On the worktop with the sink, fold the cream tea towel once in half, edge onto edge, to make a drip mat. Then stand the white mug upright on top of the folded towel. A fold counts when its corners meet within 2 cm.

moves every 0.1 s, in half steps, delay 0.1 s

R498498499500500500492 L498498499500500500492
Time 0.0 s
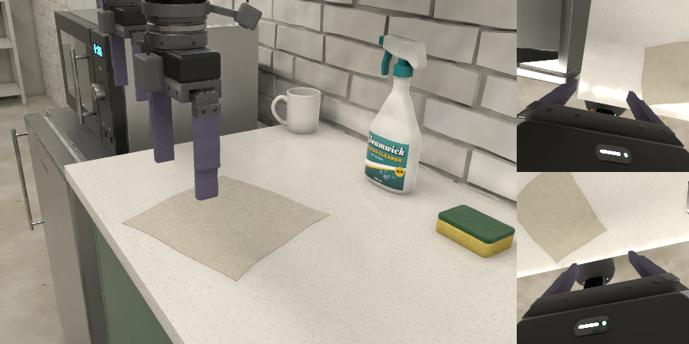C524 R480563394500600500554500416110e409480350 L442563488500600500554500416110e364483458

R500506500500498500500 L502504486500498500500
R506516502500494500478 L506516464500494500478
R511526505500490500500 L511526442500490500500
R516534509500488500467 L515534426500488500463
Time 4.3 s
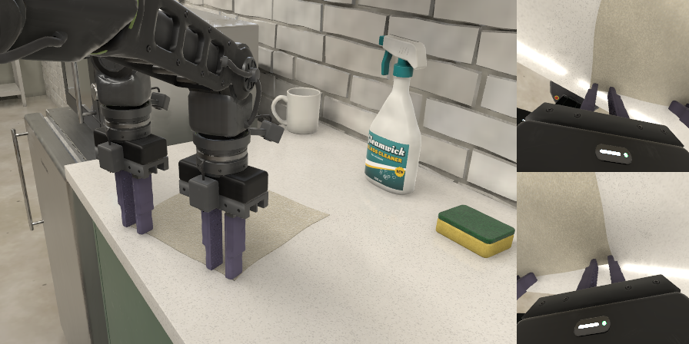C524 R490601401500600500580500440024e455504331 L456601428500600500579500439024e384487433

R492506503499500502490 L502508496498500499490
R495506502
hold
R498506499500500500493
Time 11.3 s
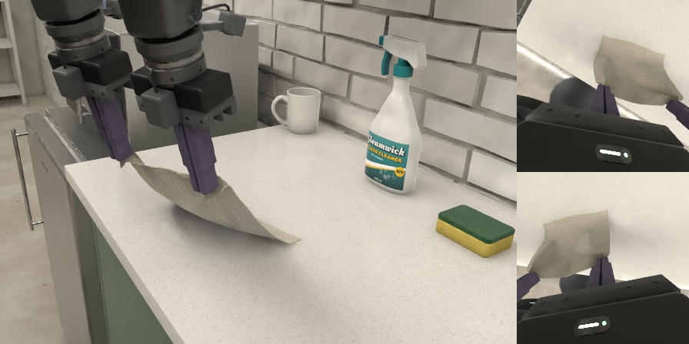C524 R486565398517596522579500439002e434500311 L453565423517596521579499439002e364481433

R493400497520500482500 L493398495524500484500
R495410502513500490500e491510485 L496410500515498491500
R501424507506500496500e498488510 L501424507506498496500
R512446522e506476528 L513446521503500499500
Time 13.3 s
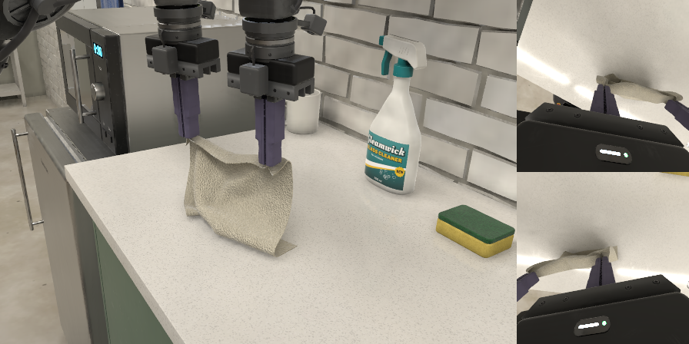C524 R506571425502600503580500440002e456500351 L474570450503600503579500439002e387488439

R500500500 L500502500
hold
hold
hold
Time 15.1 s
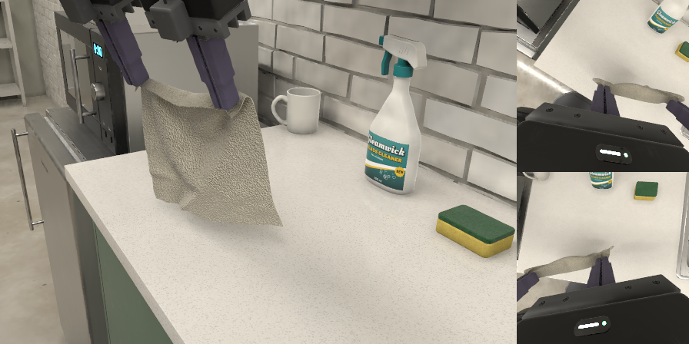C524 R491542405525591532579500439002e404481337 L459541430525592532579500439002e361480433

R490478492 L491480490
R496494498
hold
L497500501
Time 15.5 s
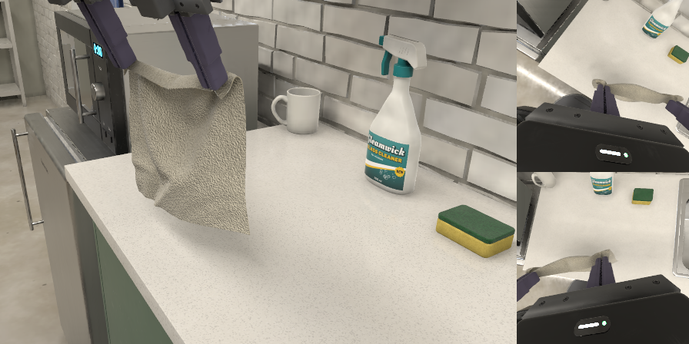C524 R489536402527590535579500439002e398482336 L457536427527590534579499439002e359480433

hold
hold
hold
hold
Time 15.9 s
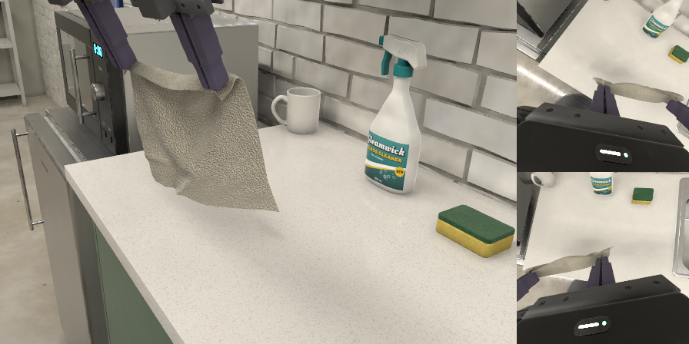C524 R489536402527590535579500439002e398482336 L457536427527590534579500439002e359480433

hold
hold
hold
hold
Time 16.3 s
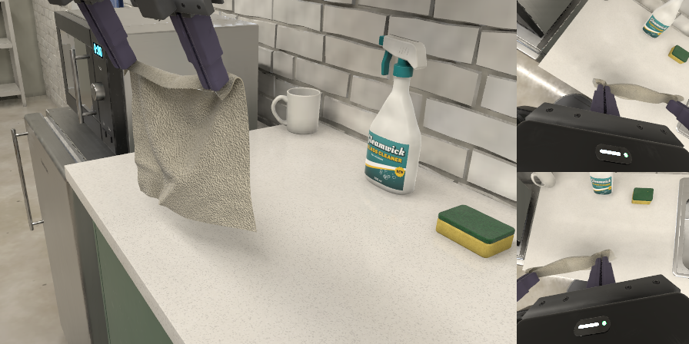C524 R489536402527590535579500439002e399482336 L457536427527590534579500439002e359480433

hold
hold
hold
hold
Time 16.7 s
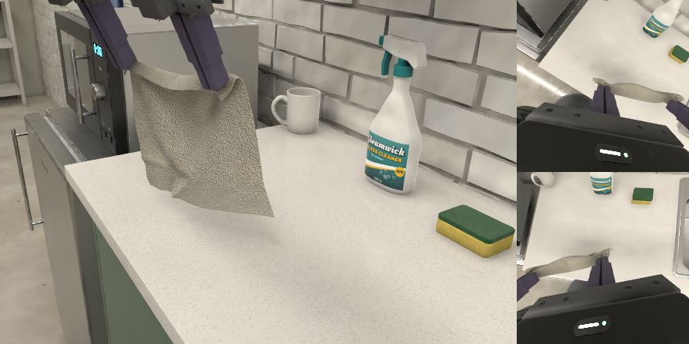C524 R489536402527590535579500439002e399482336 L457536427527590534579500439002e359480433

hold
hold
hold
hold
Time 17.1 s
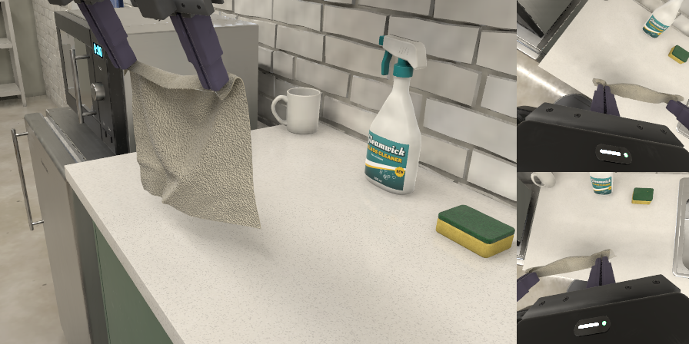C524 R489536402527590535579500439002e399482336 L457536427527590534579500439002e359480433

hold
hold
hold
hold
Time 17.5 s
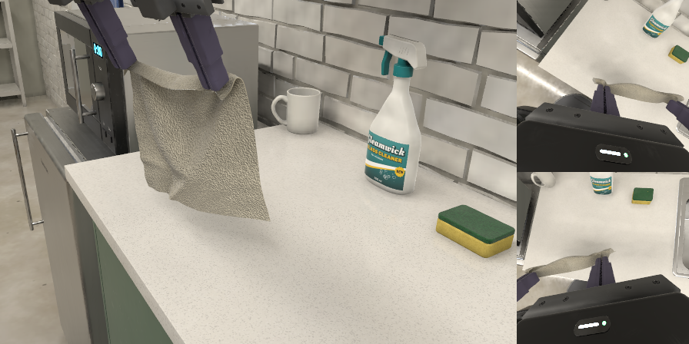C524 R489536402527590535579500439002e399482336 L457536427527590534579500439002e359480433

hold
hold
hold
hold
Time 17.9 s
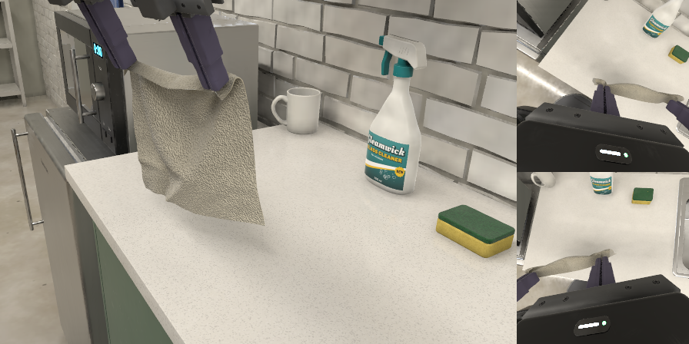C524 R489536402527590535579500439002e399482336 L457536427527590534579500439002e359480433

hold
hold
hold
hold
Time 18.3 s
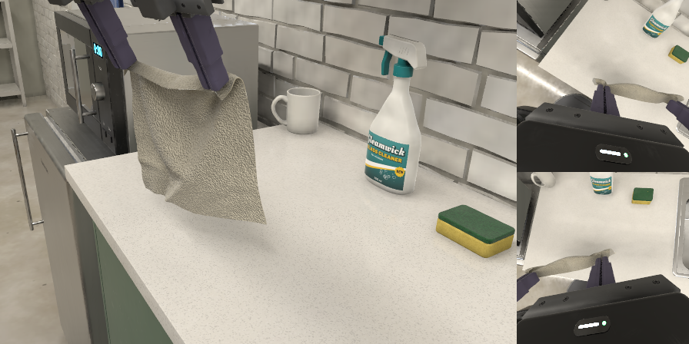C524 R489536402527590535579500439002e399482336 L457536427527590534579500439002e359480433

hold
hold
hold
hold
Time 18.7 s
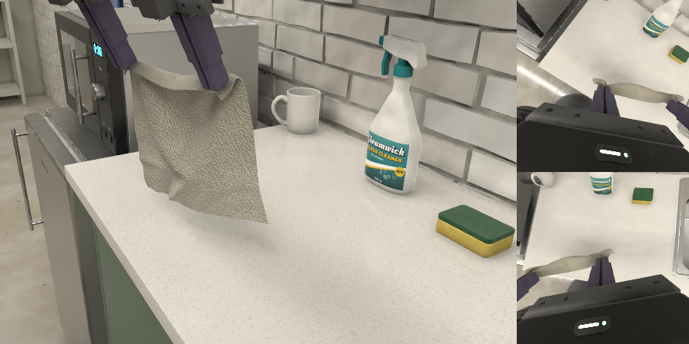C524 R489536402527590535579500439002e399482336 L457536427527590534579500439002e359480433

hold
hold
hold
hold
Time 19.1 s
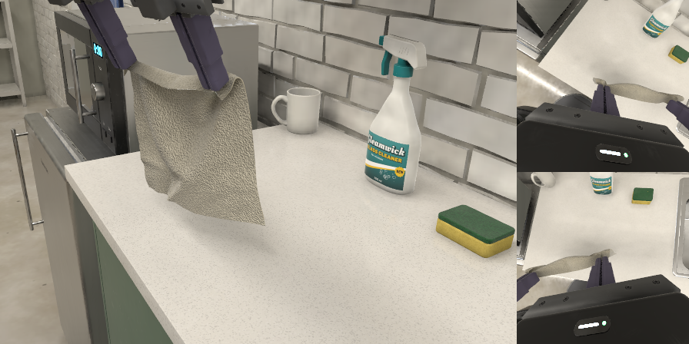C524 R489536402527590535579500439002e399482336 L457536427527590534579500439002e359480433

hold
hold
hold
hold
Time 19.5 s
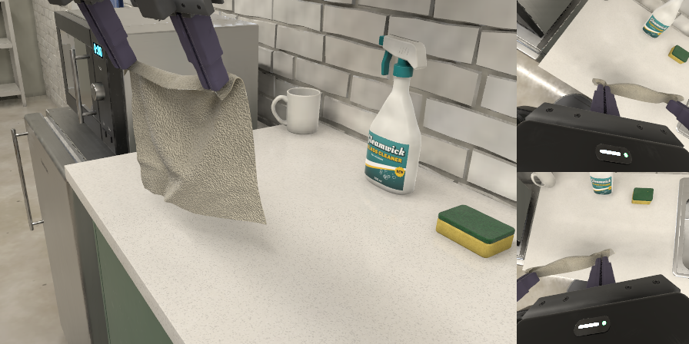C524 R489536402527590535579500439002e399482336 L457536427527590534579500439002e359480433

hold
hold
hold
hold
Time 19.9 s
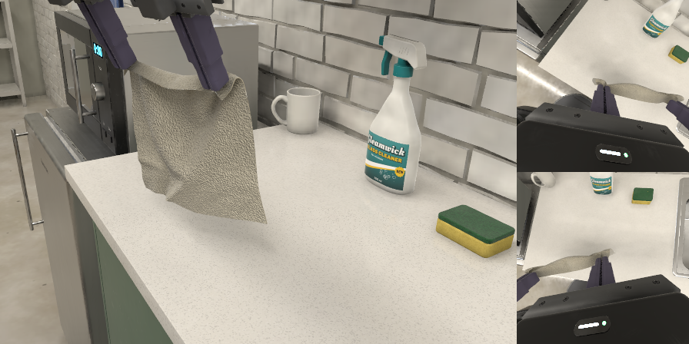C524 R489536402527590535579500439002e399482336 L457536427527590534579500439002e359480433

hold
hold
hold
R508512516 L511512515499498502500
R523526533497500501500 L525526534
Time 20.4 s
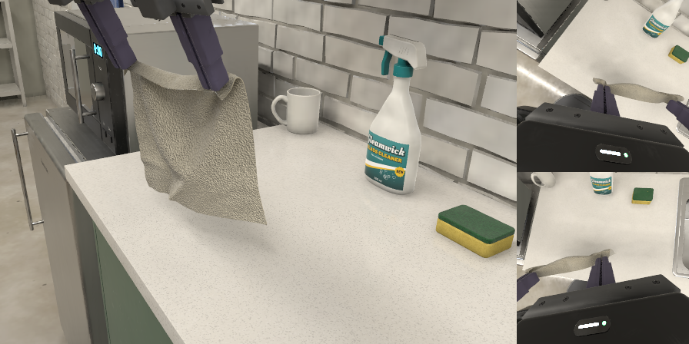C524 R489536402527590535579500439002e399482336 L457536427527590534579500439002e359480433

R538536548494500504500 L538538550496500505500e526504496
R545542560494502504500 L545544560493502506500e536508497
R549542566493502506500 L550542566491500505500
R550538568491500505500 L550538566489500506500
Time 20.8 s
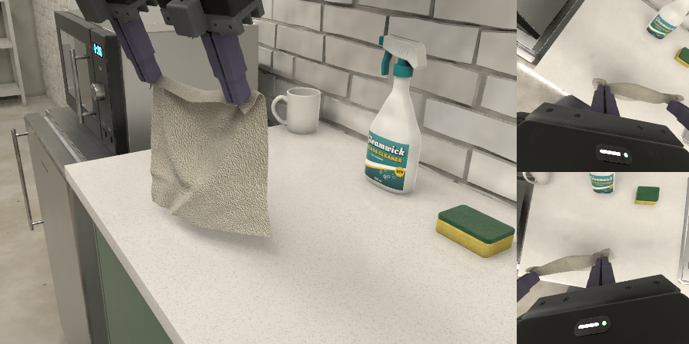C524 R497544412524592531579500439002e415482338 L465544437524592532579501439002e366481432

R550536568491500505500 L549536566489500506500
R547532565491500505500 L545534564491500507500
R536524554493500506500 L537526552493500506500
R523518538495500502500 L524518536495500502500
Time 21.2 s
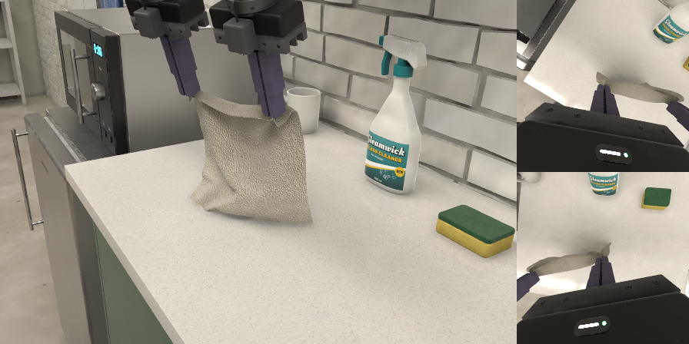C524 R509553427519595524579500439002e442490345 L476553452518595524579501439002e379485435

R509508519 L509508519
R500500504500500500500
hold
hold
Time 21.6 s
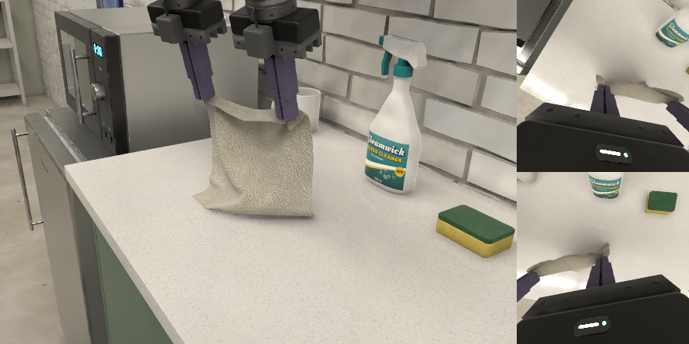C524 R512555432517596522579500439002e449494350 L480555457517596522579500439002e384487436

hold
hold
R496498500
hold
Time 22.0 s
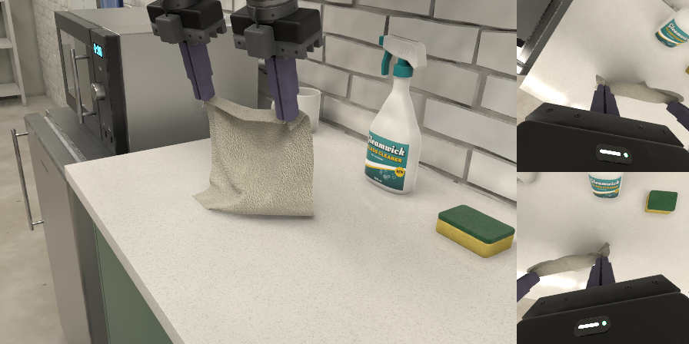C524 R512555432517596522579500439002e449494350 L480556457517596522579500439002e384487436

hold
hold
hold
hold
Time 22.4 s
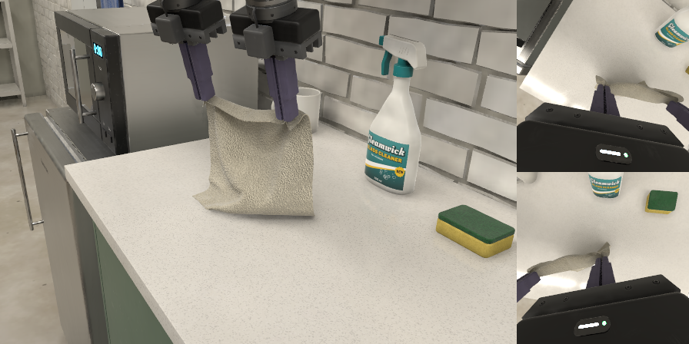C524 R512555432517596522579500439002e449494350 L480556457517596522579500439002e384487436

R485482485 L484480482
R469464465501500498500 L470462464
R458454450 L457454452503502499500
R454456444501500498500 L453458446
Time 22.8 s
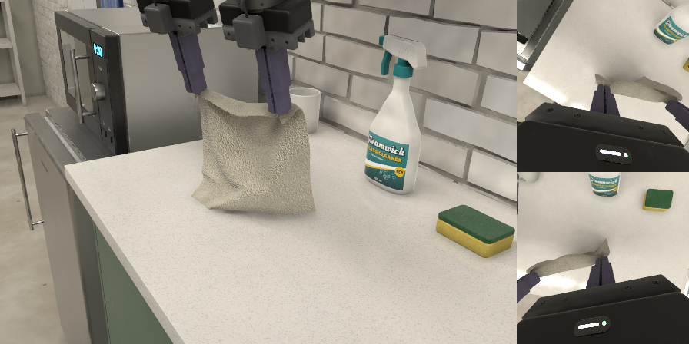C524 R508550427518596523579500439002e444491347 L476550452517596523579500439002e380485436

R452470443 L453470441501500498500
R451482441500500500500 L451482441
R455490447502500501500 L454490449502500501500
R464494457 L463494459503500499500
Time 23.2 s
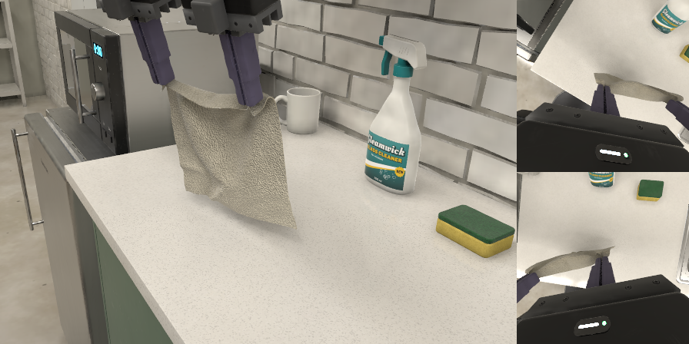C524 R498545414519595524579499439002e426484340 L466545439519595524579500439002e370482435

R480496476500500500500 L480498476
L492498492
R497500501
hold
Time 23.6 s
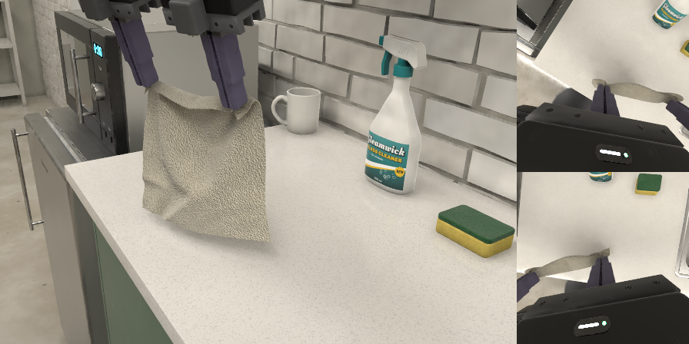C524 R495544409519595524579500439002e417482338 L462544434519595525579500439002e366481435

hold
hold
hold
hold
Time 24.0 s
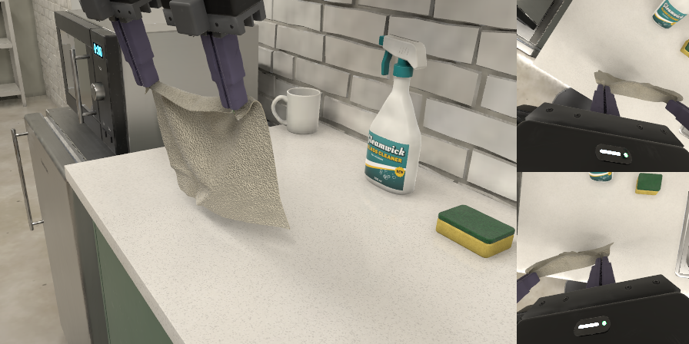C524 R495544409519595524579500439002e417482338 L462544434519595524579500439002e366481434

hold
hold
hold
hold
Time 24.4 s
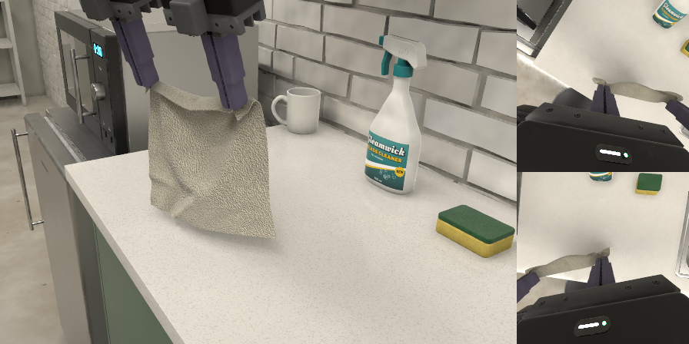C524 R495544409519595524579500439002e417482338 L462544434519595524579500439002e366481434

hold
hold
hold
hold
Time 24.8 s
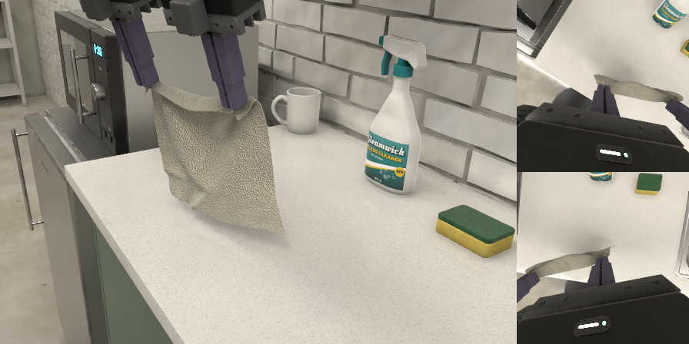C524 R495544409519595524579500439002e417482338 L462544434519595524579500439002e366481434

hold
hold
hold
hold
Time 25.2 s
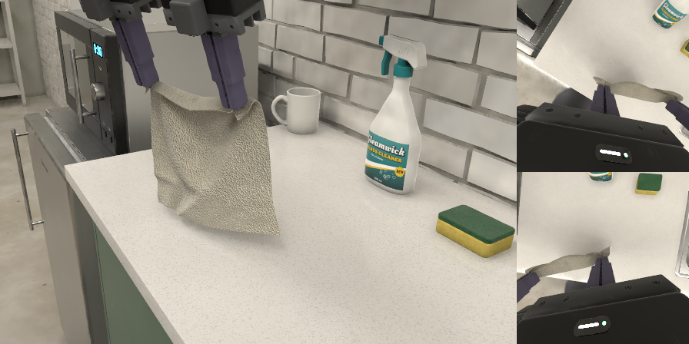C524 R495544409519595524579500439002e417482338 L462544434519595524579500439002e366481434

hold
hold
hold
hold
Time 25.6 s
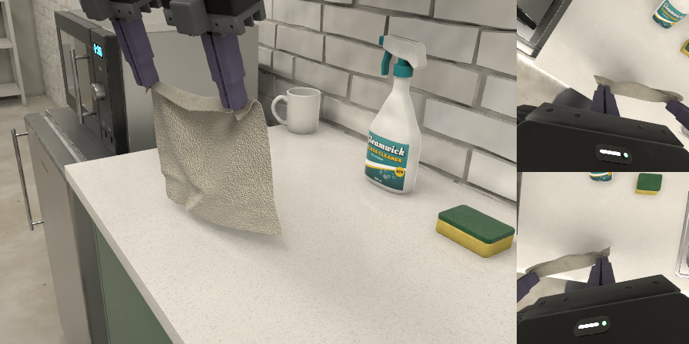C524 R495544409519595524579500439002e417482338 L462544434519595524579500439002e366481434

hold
hold
hold
hold
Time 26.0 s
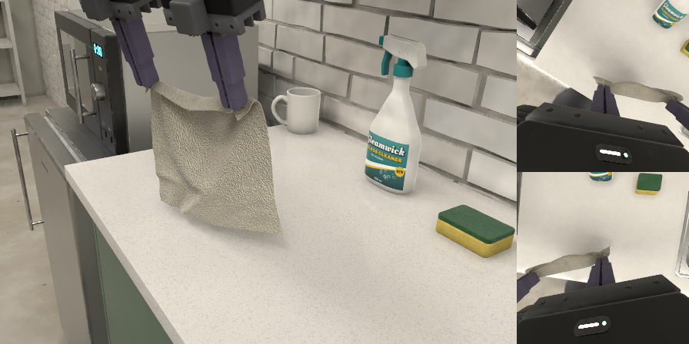C524 R495544409519595524579500439002e417482338 L462544434519595524579500439002e366481434

hold
hold
hold
hold
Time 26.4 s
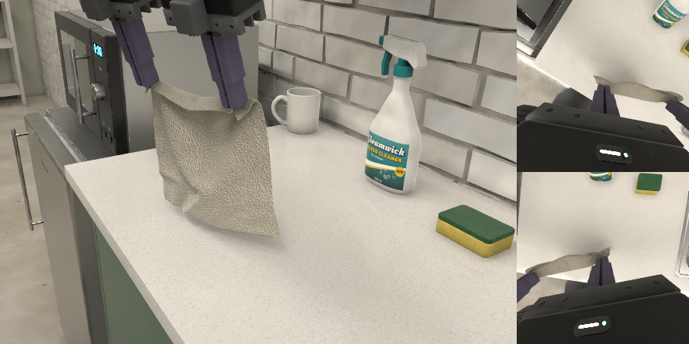C524 R495544409519595524579500439002e417482338 L462544434519595524579500439002e366481434

hold
hold
hold
hold
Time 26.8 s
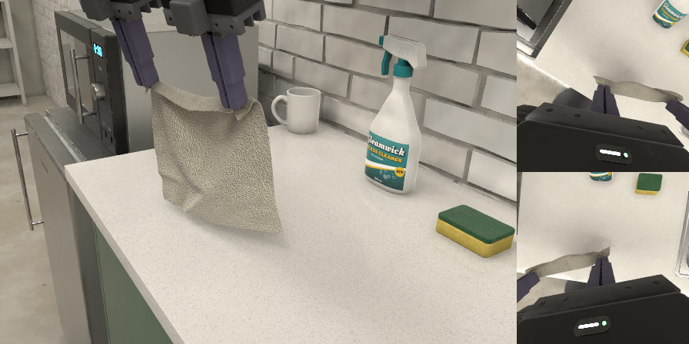C524 R495544409519595524579500439002e417482338 L462544434519595524579500439002e366481434

hold
hold
hold
hold
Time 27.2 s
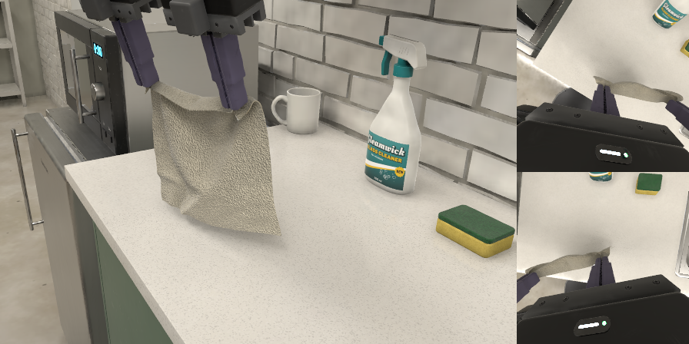C524 R495544409519595524579500439002e417482338 L462544434519595524579500439002e366481434

hold
hold
hold
hold
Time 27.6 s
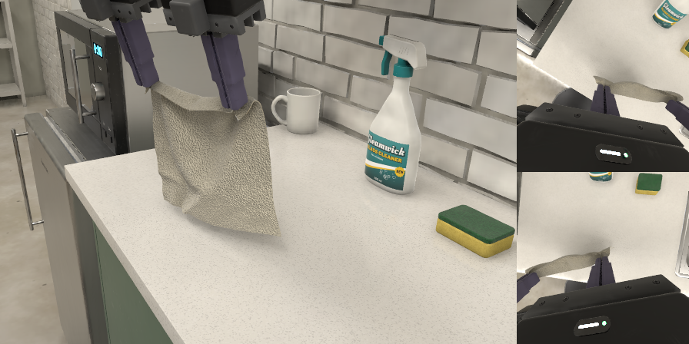C524 R495544409519595524579500439002e417482338 L462544434519595524579500439002e366481434

hold
hold
hold
hold
R541514554 L540516555
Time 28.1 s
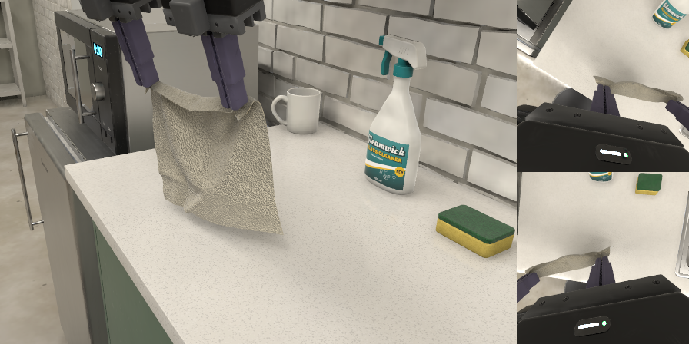C524 R495544409519595524579500439002e417482338 L462544434519595524579500439002e366481434

R583538608499500502500 L582540610499500502500
R601580626496500505500 L602580629493500506500e601534507
R591606620494500504500 L592606616491500507500
R564594591491500505500 L563594589489500506500
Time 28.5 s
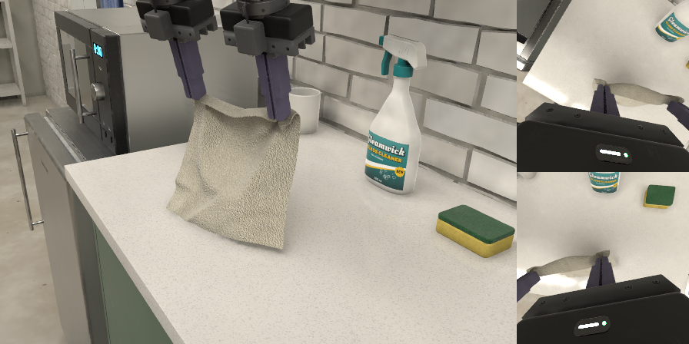C524 R514560434515597520579501439002e453497352 L482560459514597521579501439002e388489437

R537566557489500506500 L535566556487500505500
R516536528491500505500 L516536528490500504500
R506518511495500502500e510516534 L506518511
R501508503 L501506503498500499500
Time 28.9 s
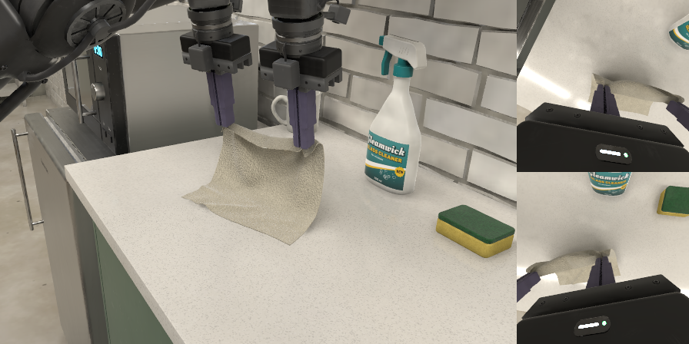C524 R520570442510598514579501439002e462506363 L487570467510599514579500439002e397495441

hold
hold
hold
hold
hold
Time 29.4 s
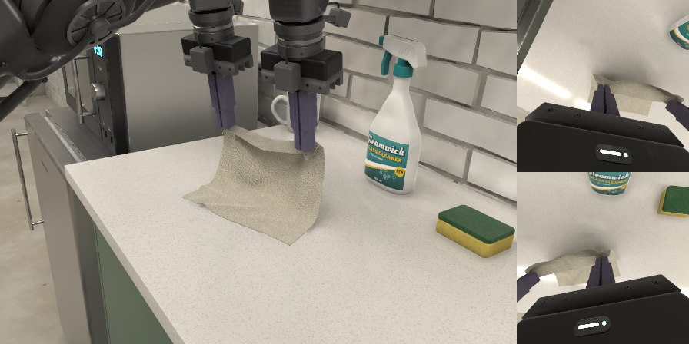C524 R520571442510598514579500439002e462506365 L488571467510599513579500439002e397495442

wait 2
R507520505497502503500e507512529 L510520506497502503500
R514540508491504505500e510524550 L517542511493504506500
R505552498491502507500e505516535 L506554500491504507500
R486552477491502507500e503504503 L488552478491502507500
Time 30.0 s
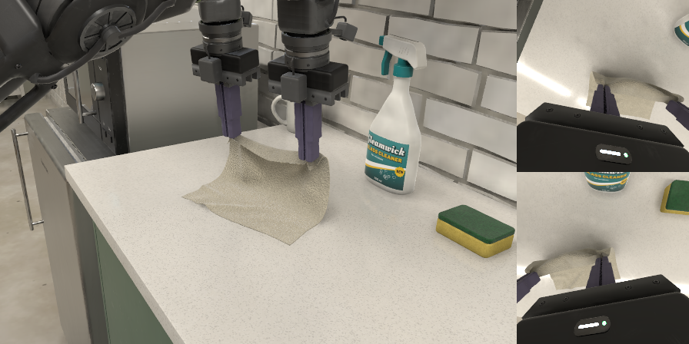C524 R522577443507599510578500438002e463509370 L490577469507599510578500438002e402499443

R466544456491502505500 L468544457493502506500
R456538445494500504500 L458538446494502504500
R453534446496500505500 L452536448494500504500
R457538452493500506500 L457538452494500504500
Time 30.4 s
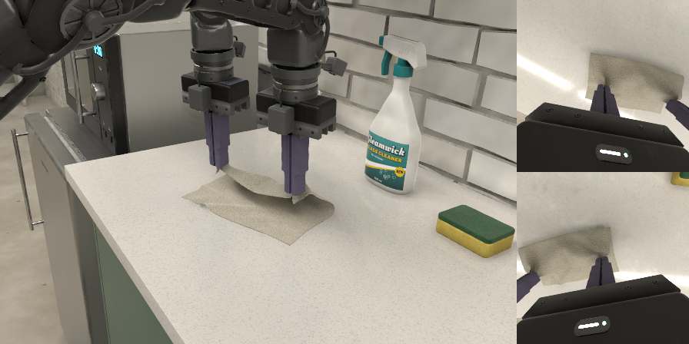C524 R515588433504600504578500437002e461506366 L483588459503600504577500436002e401498442

R467538465493500506500 L468538463494500504500
R475536477494500504500 L478536474494500504500
R480528492497500503500 L492530482497500503500
R481522503 L502524486
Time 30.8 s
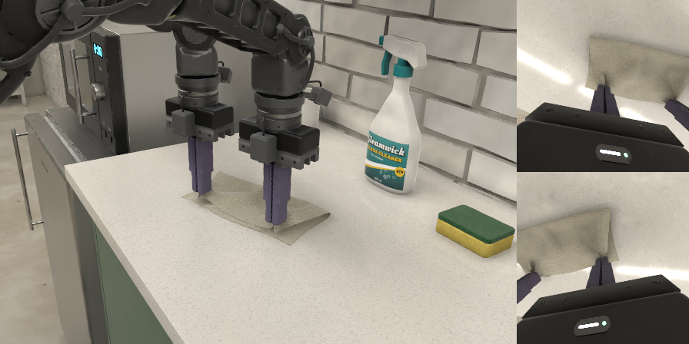C524 R509596426500600500578500437002e460503362 L478596451500600500577500437002e399496441

R482520506 L507520488
R487518505500500500523 L506516490500500500523
R492510503 L502510494
hold
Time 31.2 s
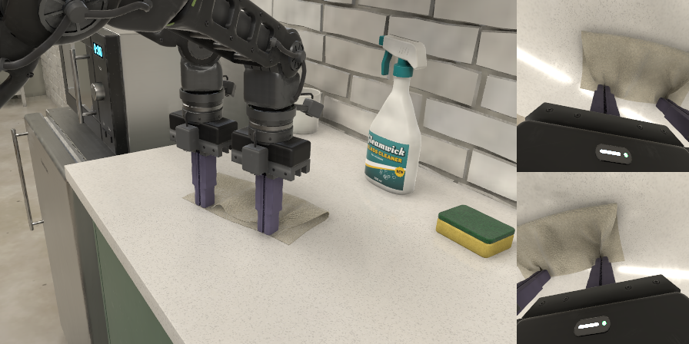C524 R506600427500600500578500437005e460504362 L479600449500600500577501437002e402499439

hold
hold
hold
hold
